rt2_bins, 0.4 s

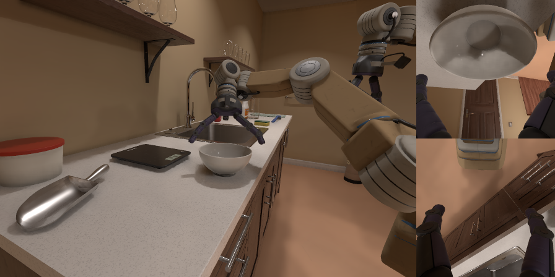R 279 55 1095, 0 0 -100, 0 100 0, 126, tips 0 -74 146, 0 74 147. L 365 437 996, -52 20 -83, -37 -93 0, 126, tips 0 97 130, 0 -96 133. Camera -121 669 1137, 91 -34 -23, -34 -94 3

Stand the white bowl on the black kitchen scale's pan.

0 128 128 128 128 128 128 0 128 128 128 128 128 128 128 128 110 128 128 128 0 128 128 128 128 128 128
